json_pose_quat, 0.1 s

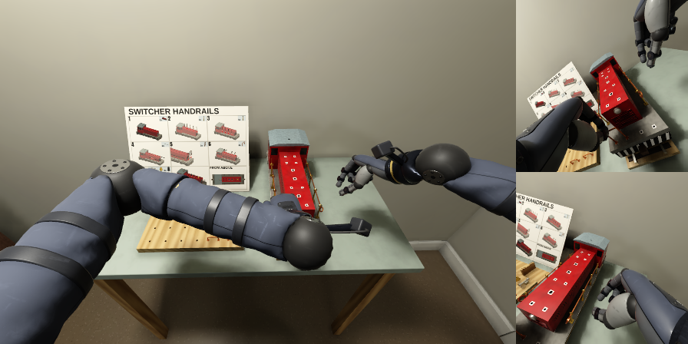R 534 -231 977, 5 42 -90, 100 0 5, 4, tips 15 32 125, 16 60 125, 6 43 74, -10 40 66, -21 39 59. L 452 -77 937, 25 0 -97, -96 -12 -25, 0, tips 14 -44 123, 17 -52 125, 7 -45 64, -10 -42 58, -21 -41 53. Base. Camera 133 -2 1378, 76 -2 -65, -2 -100 0
{"right": {"position": [0.534, -0.231, 0.977], "rotation": [0.136, -0.686, -0.694, -0.171], "gripper": 0.004, "thumb": [0.015, 0.032, 0.125], "index": [0.016, 0.060, 0.125], "middle": [0.006, 0.043, 0.074], "ring": [-0.010, 0.040, 0.066], "little": [-0.021, 0.039, 0.059]}, "left": {"position": [0.452, -0.077, 0.937], "rotation": [0.083, -0.742, 0.659, -0.095], "gripper": 0.000, "thumb": [0.014, -0.044, 0.123], "index": [0.017, -0.052, 0.125], "middle": [0.007, -0.045, 0.064], "ring": [-0.010, -0.042, 0.058], "little": [-0.021, -0.041, 0.053]}, "base": [0.000, 0.000, 0.000]}

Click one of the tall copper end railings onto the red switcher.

{"right": {"position": [0.535, -0.231, 0.977], "rotation": [0.136, -0.686, -0.694, -0.170], "thumb": [0.015, 0.032, 0.124], "index": [0.015, 0.060, 0.125], "middle": [0.006, 0.044, 0.074], "ring": [-0.010, 0.040, 0.067]}, "left": {"position": [0.452, -0.077, 0.938], "rotation": [0.082, -0.742, 0.659, -0.091], "thumb": [0.016, -0.048, 0.122], "index": [0.018, -0.045, 0.123], "ring": [-0.010, -0.042, 0.057]}}
